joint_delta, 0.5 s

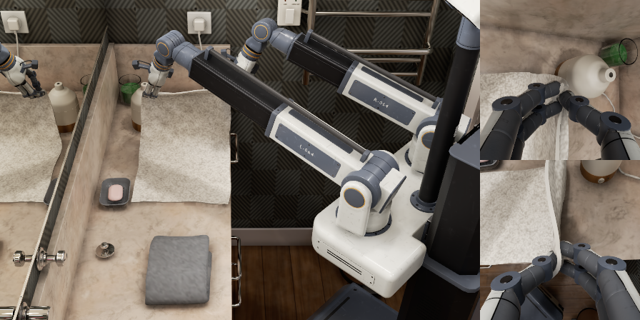R joints -17 106 159 15 -82 64, 655 85 210, 30 36 -88, 71 -70 -4, 0, tips 0 -6 146, 12 5 147, -12 5 147. L joints 8 104 261 4 -75 127, 826 261 217, 49 0 -87, 62 -71 34, 0, tips 0 7 146, 12 -6 147, -12 -4 146. Torso joints 615. Camera -540 1280 1308, 53 -56 -63, -72 -70 1

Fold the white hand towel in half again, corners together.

R412468456472565577501t500534477i500473484m500474485 L568482489525425438500t500466477i500527485m500525486
